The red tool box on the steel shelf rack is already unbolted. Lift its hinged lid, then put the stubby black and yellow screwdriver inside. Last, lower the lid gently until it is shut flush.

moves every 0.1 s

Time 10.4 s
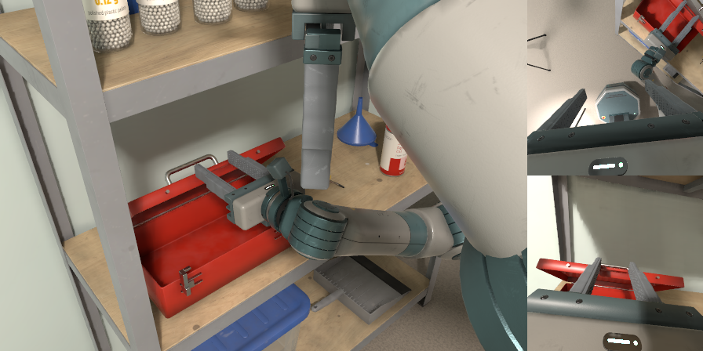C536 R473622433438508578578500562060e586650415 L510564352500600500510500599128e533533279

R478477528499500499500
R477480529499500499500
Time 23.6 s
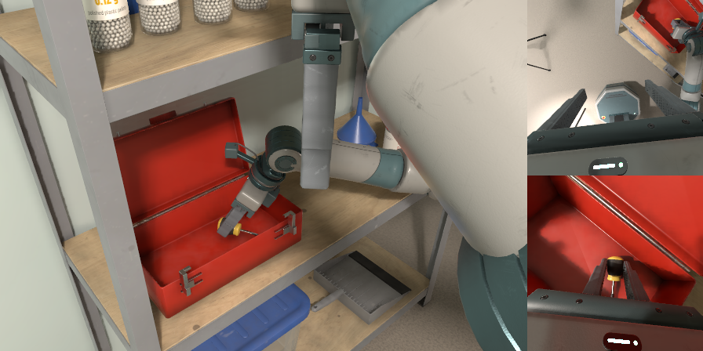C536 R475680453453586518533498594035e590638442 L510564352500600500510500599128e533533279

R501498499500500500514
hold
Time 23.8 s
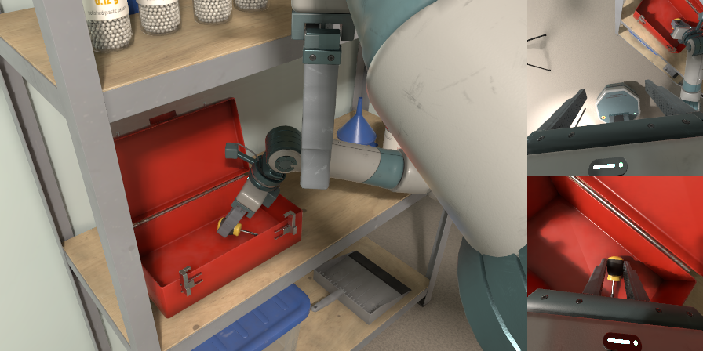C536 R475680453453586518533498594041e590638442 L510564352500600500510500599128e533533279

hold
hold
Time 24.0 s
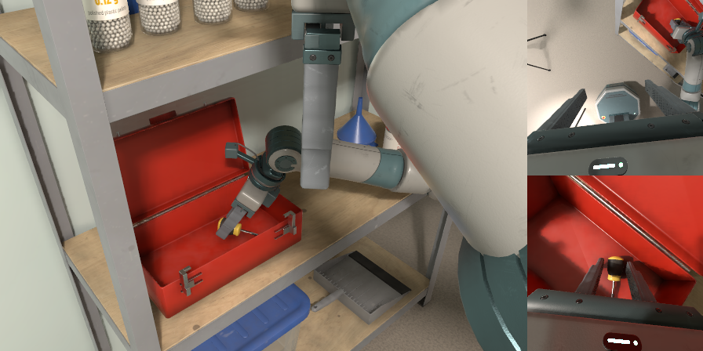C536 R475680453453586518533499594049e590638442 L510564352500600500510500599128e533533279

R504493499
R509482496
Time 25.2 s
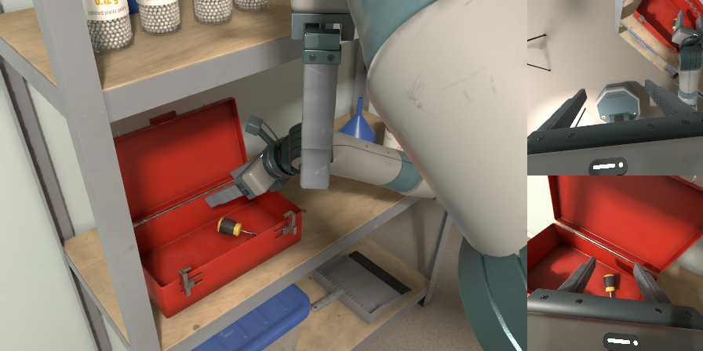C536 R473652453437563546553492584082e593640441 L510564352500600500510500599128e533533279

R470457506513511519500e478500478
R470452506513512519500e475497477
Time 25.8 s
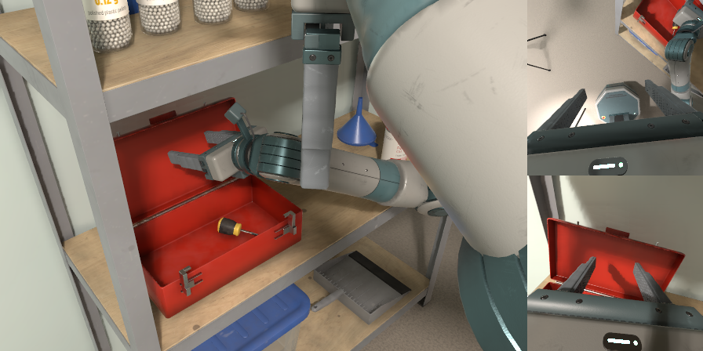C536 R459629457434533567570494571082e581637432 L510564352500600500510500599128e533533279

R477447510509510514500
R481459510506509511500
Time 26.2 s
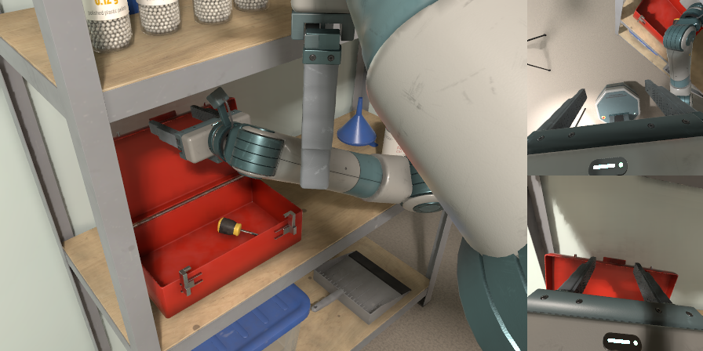C536 R452614460438518577578499563082e572631427 L510564352500600500510500599128e533533279

hold
hold
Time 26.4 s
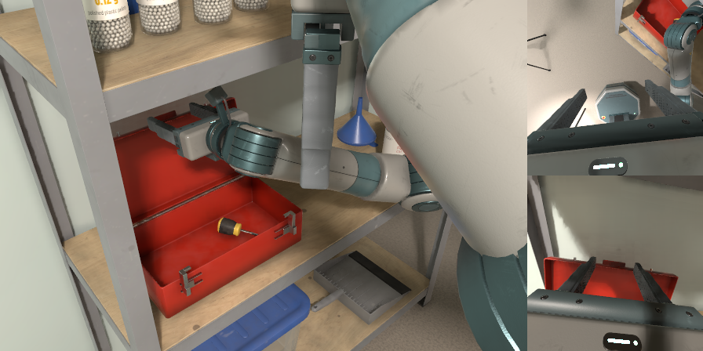C536 R452614461438517577578500562082e571630427 L510564352500600500510500599128e533533279

hold
hold
R496500505
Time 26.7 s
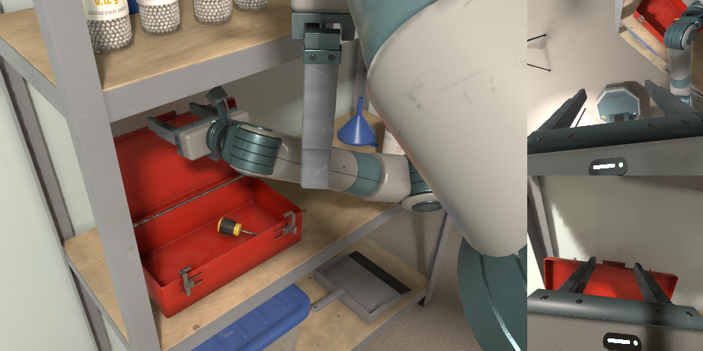C536 R452614461438517577578500563082e571630427 L510564352500600500510500599128e533533279

R492501512
R487502518
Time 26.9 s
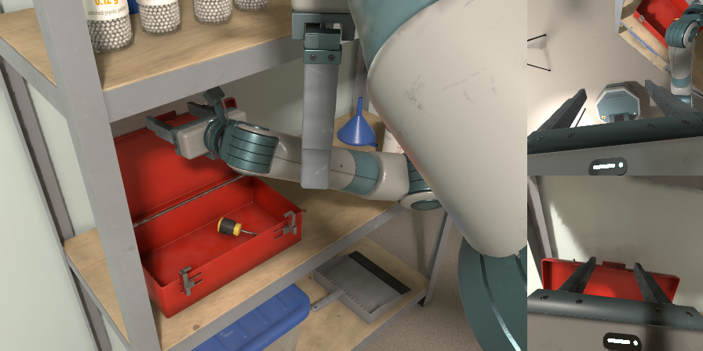C536 R450614463438517577578500562082e571630427 L510564352500600500510500599128e533533279

R486503519
R487502516
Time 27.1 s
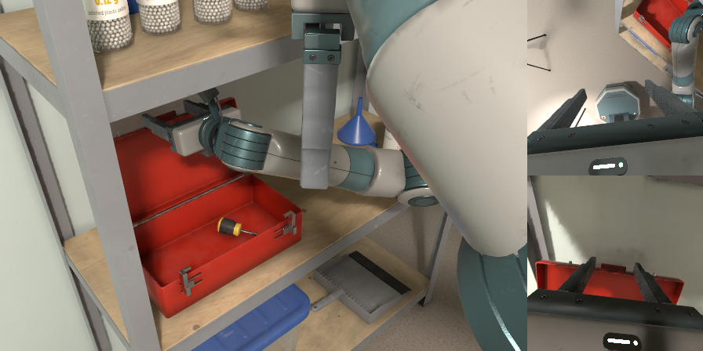C536 R447615467439517577578500562082e570628428 L510564352500600500510500599128e533533279

R491502512
R495500507
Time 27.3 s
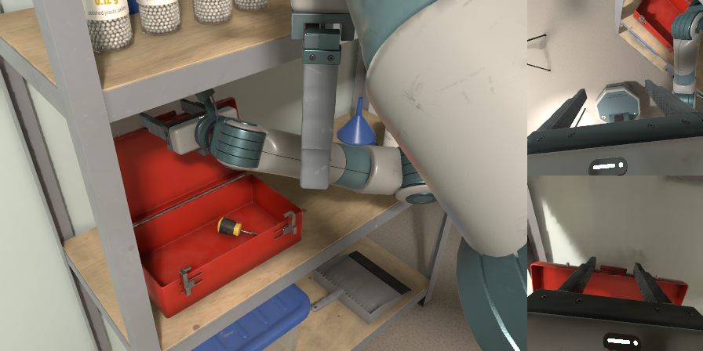C536 R446616469439517577578500562082e569627428 L510564352500600500510500599128e533533279

hold
hold
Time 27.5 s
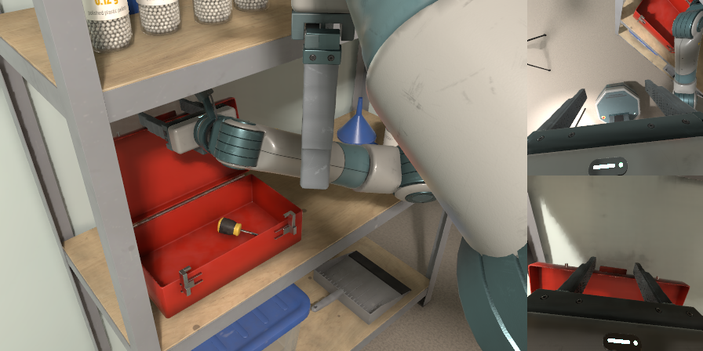C536 R445616469438517577578500562082e568626428 L510564352500600500510500599128e533533279

R500498499500500500496
hold
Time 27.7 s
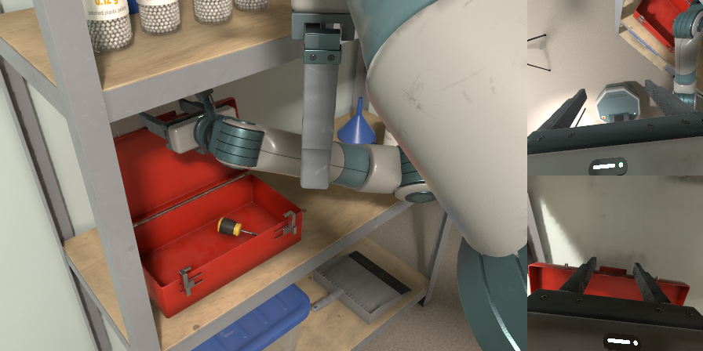C536 R445616469438517577578500562080e568626428 L510564352500600500510500599128e533533279

R501498499500500500496
R501498499500500500496
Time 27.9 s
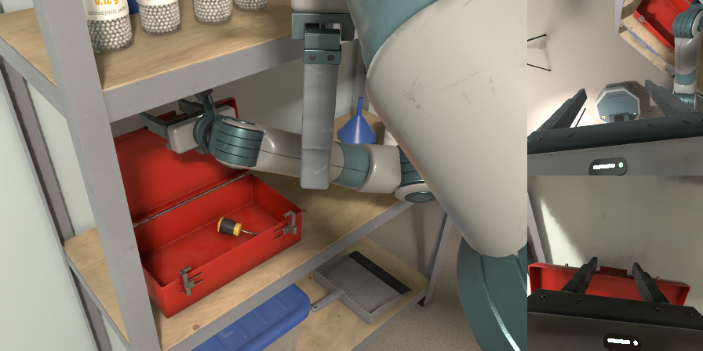C536 R445616469438517577578500562074e568626428 L510564352500600500510500599128e533533279

R502499499500500500496
R501498499500500500496
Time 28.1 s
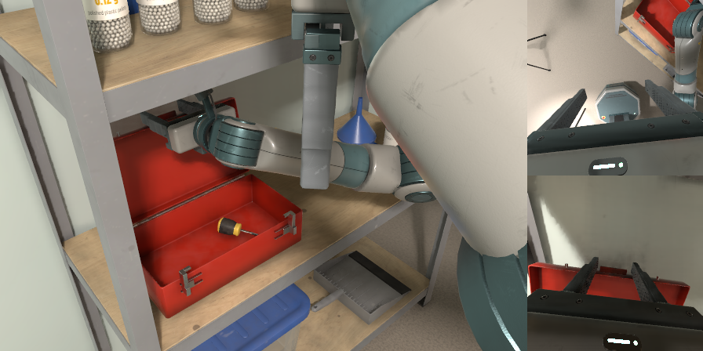C536 R445616469439517577578500562072e568626428 L510564352500600500510500599128e533533279

R501498499500500500496
R501498499500500500496
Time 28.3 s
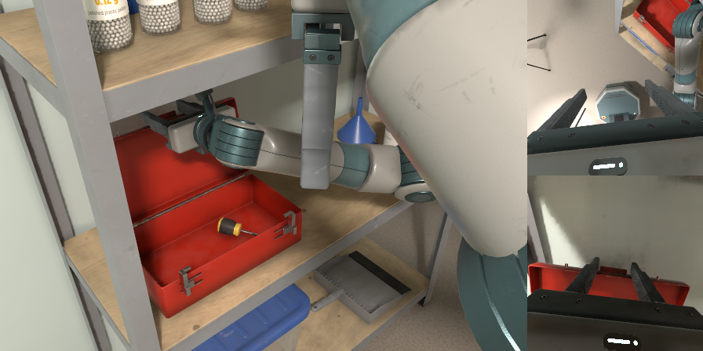C536 R445616469439518577578500562068e568626428 L510564352500600500510500599128e533533279

R501498499500500500496
R501499499500500500496
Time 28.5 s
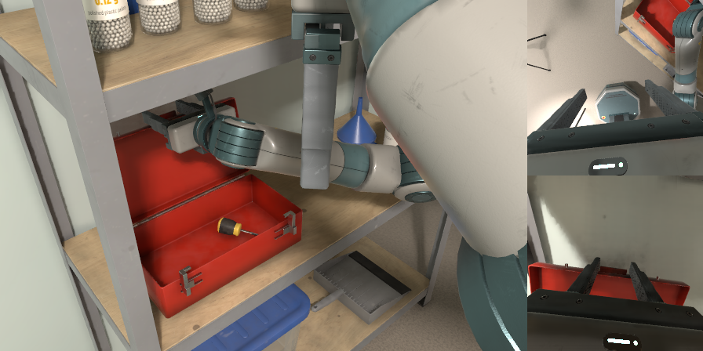C536 R445616469438518577578500563062e568626428 L510564352500600500510500599128e533533279

R501498499500500500496
R501498499500500500496
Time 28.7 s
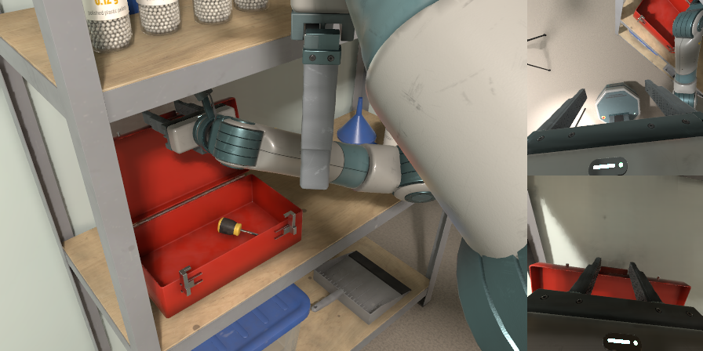C536 R445616469438518577578500563060e568626428 L510564352500600500510500599128e533533279

R502498500500500500496
hold
R503498499
R506496495501500500500
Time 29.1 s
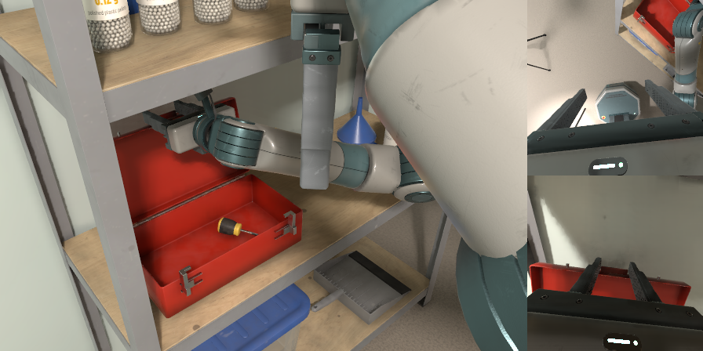C536 R445616469438518577578500563060e568626428 L510564352500600500510500599128e533533279

R510494490501500501500
R516492482
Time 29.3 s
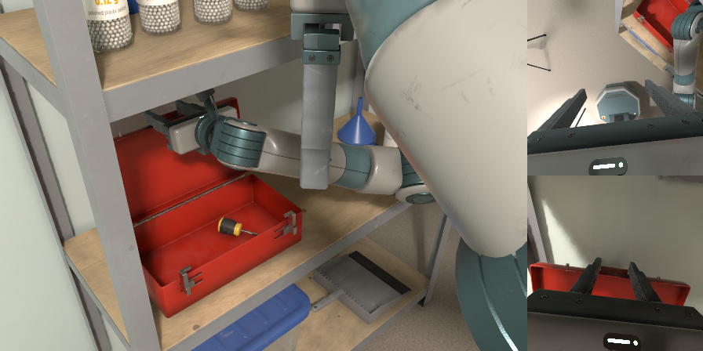C536 R446615467439517577578500562060e569627428 L510564352500600500510500599128e533533279

R520491476502500501500
R524492471
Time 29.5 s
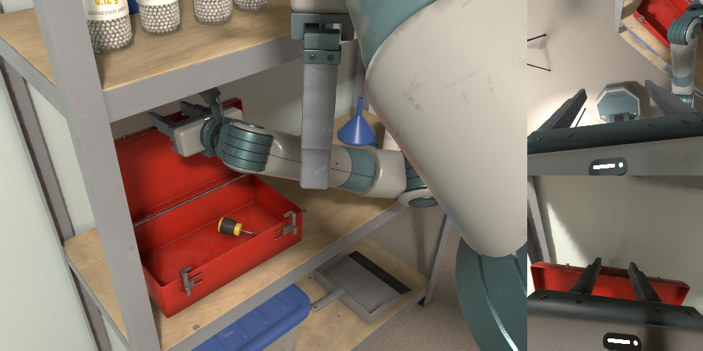C536 R450614464439516577578500562060e570628428 L510564352500600500510500599128e533533279

R526494469502500502500
R527496468502500502500
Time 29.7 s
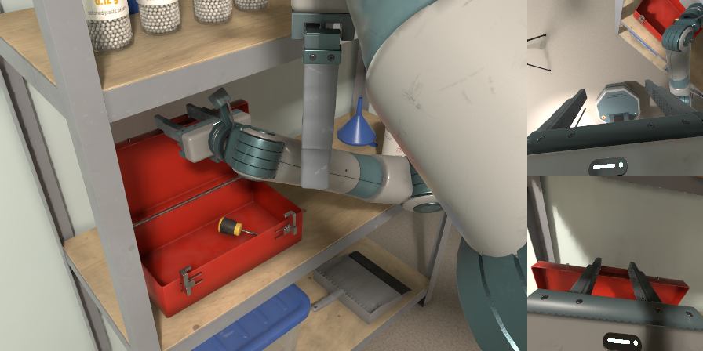C536 R454613458438515577578500562060e572631427 L510564352500600500510500599128e533533279

R527499468
R526502468502500501500
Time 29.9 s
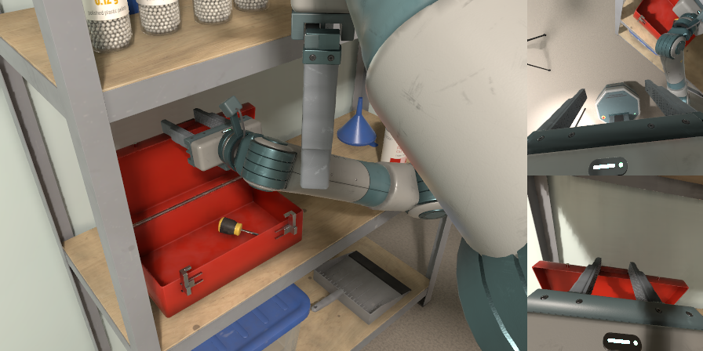C536 R458613453438513577578500562060e574634426 L510564352500600500510500599128e533533279

R526504469502500501500
R526507469
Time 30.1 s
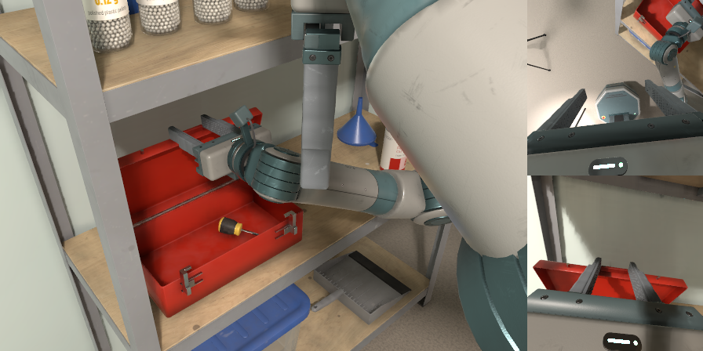C536 R462614448438512578578500562060e576637425 L510564352500600500510500599128e533533279

R526510469502500501500
R525512469502500501500
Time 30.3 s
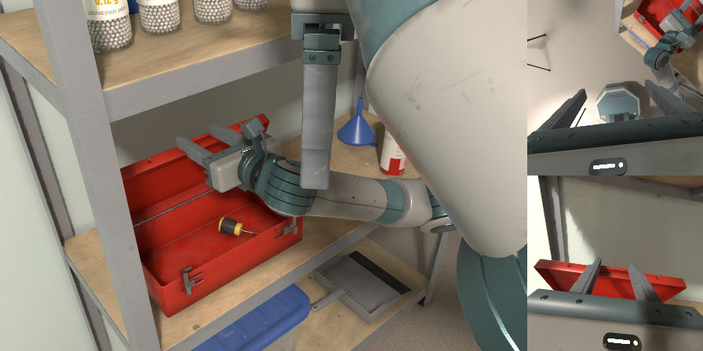C536 R466616443438511578578500562060e579640423 L510564352500600500510500599128e533533279

R524515470502500502500
R523517471
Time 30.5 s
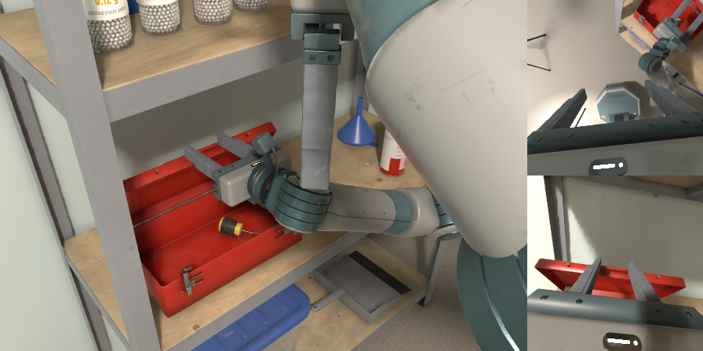C536 R470619438438509578579500562060e581643422 L510564352500600500510500599128e533533279

R522520473502499502500
R521522474
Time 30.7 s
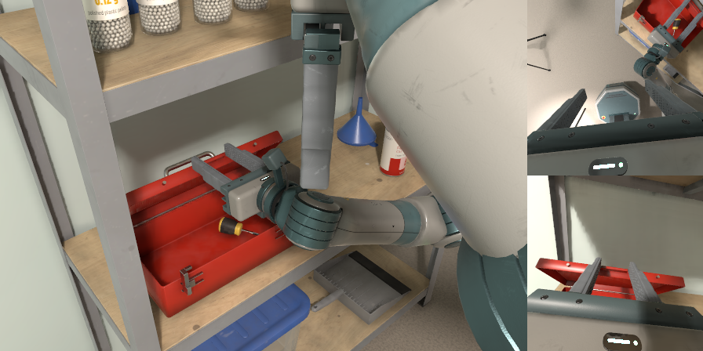C536 R473622434438508578578500562060e584646420 L510564352500600500510500599128e533533279

R520525475502499501500
R519527477501499501500
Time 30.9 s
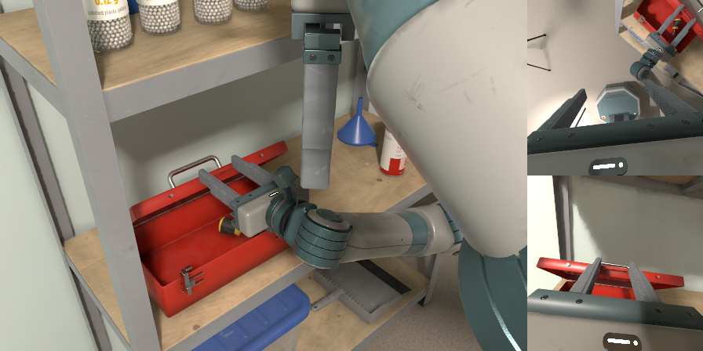C536 R477626430438506578578500562060e587649418 L510564352500600500510500599128e533533279

R518529478501500501500
R516531480501500501500
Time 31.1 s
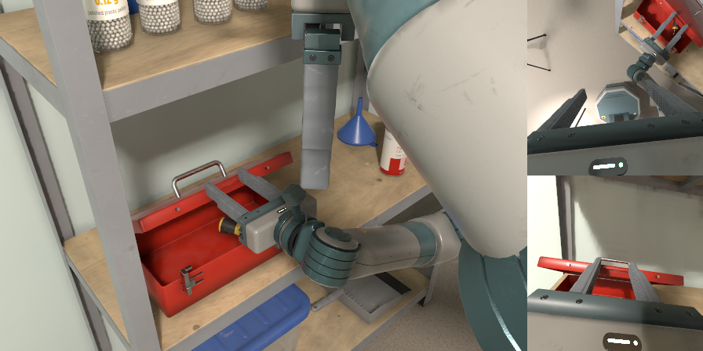C536 R479631426438505578578500562060e590652416 L510564352500600500510500599128e533533279

R515532482502500501500
R513532485502499501500
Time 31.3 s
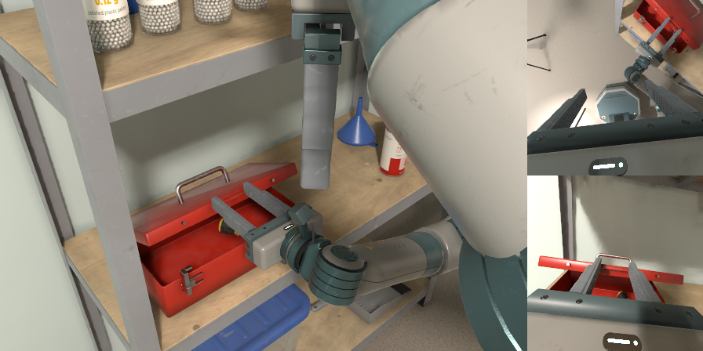C536 R482636423438504578578500562060e593655414 L510564352500600500510500599128e533533279

R511531488502499501506
R509529490
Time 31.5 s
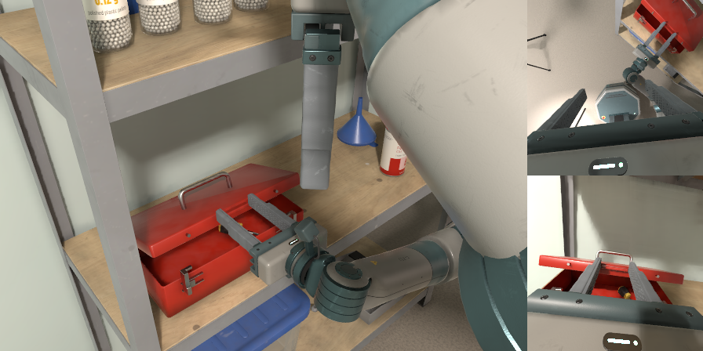C536 R483642421438503578578500562060e595657413 L510564352500600500510500599128e533533279

R507527492501500501500
R505523494
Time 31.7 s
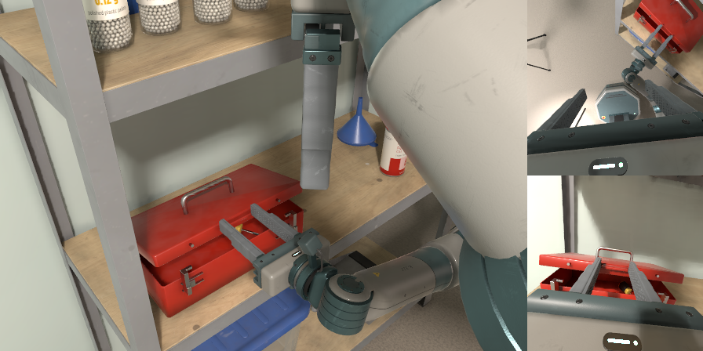C536 R485646420438502578578500562060e597658412 L510564352500600500510500599128e533533279

R504520496501500501500
R503516497
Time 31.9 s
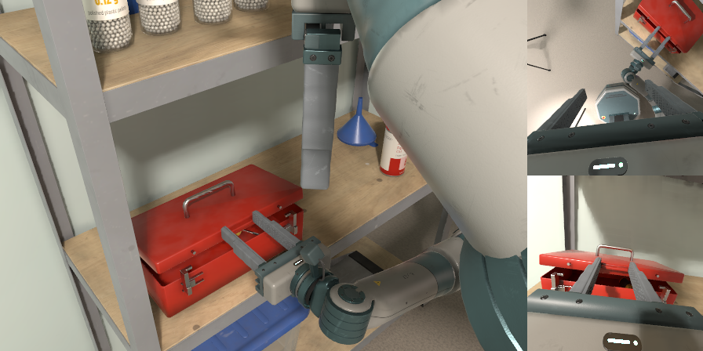C536 R485650419438501578578500562060e598659411 L510564352500600500510500599128e533533279

R502514498
R501510499
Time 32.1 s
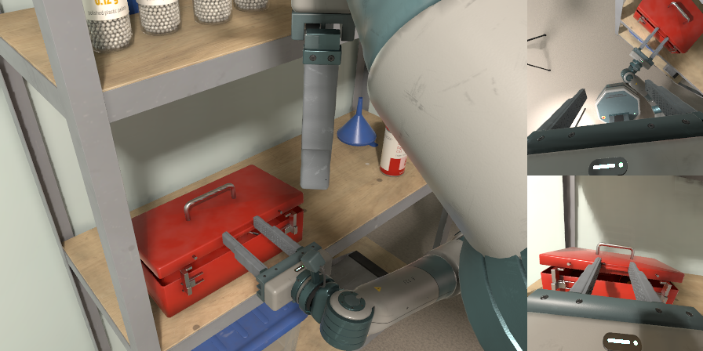C536 R485652419438501578578500562060e599660411 L510564352500600500510500599128e533533279

R501507499
R501505500501500500500
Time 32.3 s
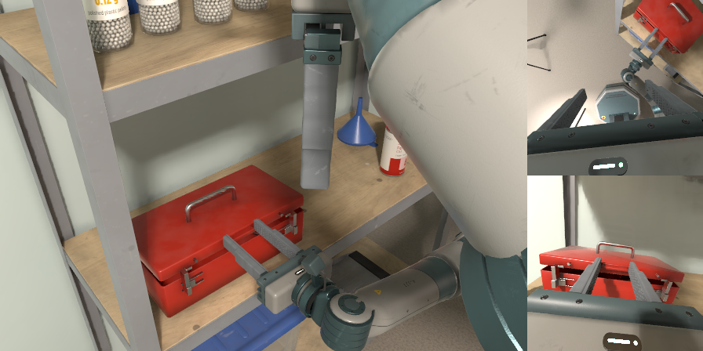C536 R486653419438501578578500562060e600660410 L510564352500600500510500599128e533533279

R500503500
R500502500
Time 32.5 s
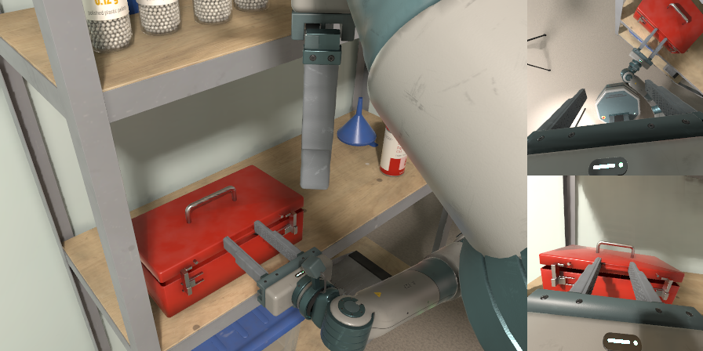C536 R486654419438500578578500562060e600660410 L510564352500600500510500599128e533533279

R500501500
R500501500
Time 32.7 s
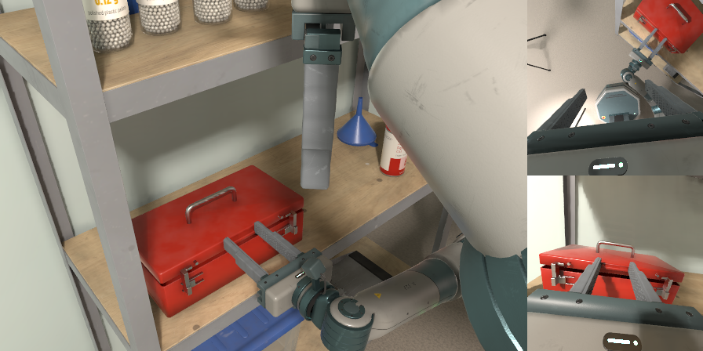C536 R486655419438500578578500562060e600660410 L510564352500600500510500599128e533533279

R500501500
R500502500
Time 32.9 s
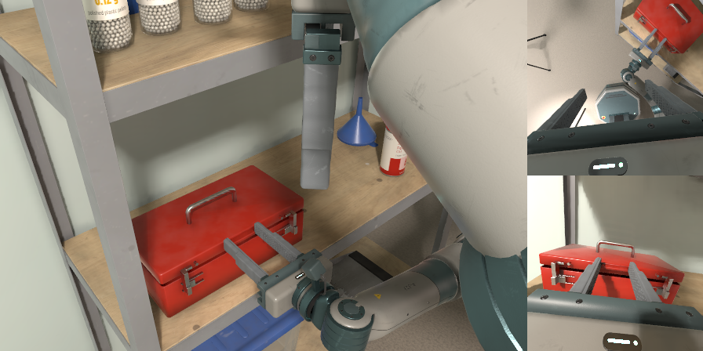C536 R486655418438500578578500562060e600660410 L510564352500600500510500599128e533533279

R500502500
R500502500
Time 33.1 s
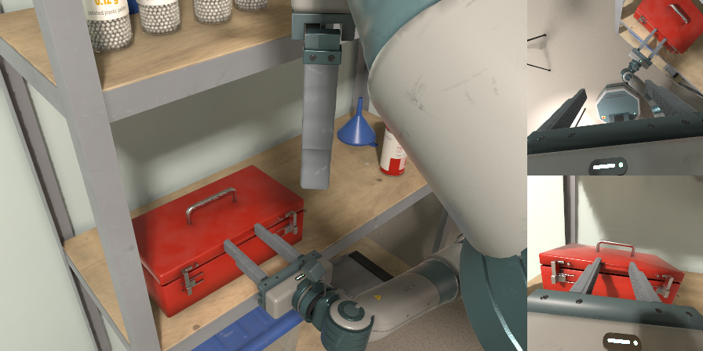C536 R486656418438500578578500562060e600660410 L510564352500600500510500599128e533533279

R500501500
R500501500
